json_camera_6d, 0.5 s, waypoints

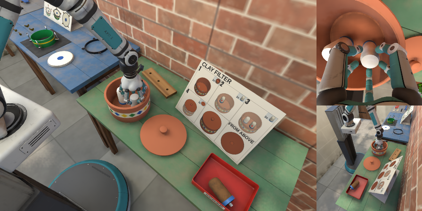R -123 -44 917, 0 63 78, 18 76 -62, 58, tips 0 -38 146, 36 -11 146, 20 29 146, -22 30 147, -36 -12 147. Base. Camera 805, 0 -62 -78
{"arm": {"position": [-0.123, -0.044, 0.917], "rotation": [0.983, -0.144, 0.114, 0.184, 0.763, -0.619], "gripper": 0.058, "thumb": [0.000, -0.038, 0.146], "index": [0.036, -0.011, 0.146], "middle": [0.020, 0.029, 0.146], "ring": [-0.022, 0.030, 0.147], "little": [-0.036, -0.012, 0.147]}, "base": [0.000, 0.000, 0.000]}

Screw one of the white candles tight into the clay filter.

{"arm": {"position": [-0.122, -0.043, 0.917], "rotation": [0.349, -0.730, 0.588, 0.937, 0.271, -0.219], "gripper": 0.061, "thumb": [0.000, -0.038, 0.146], "index": [0.035, -0.012, 0.146], "middle": [0.023, 0.031, 0.147], "ring": [-0.023, 0.031, 0.147], "little": [-0.037, -0.012, 0.147]}, "base": [0.000, 0.000, 0.000]}
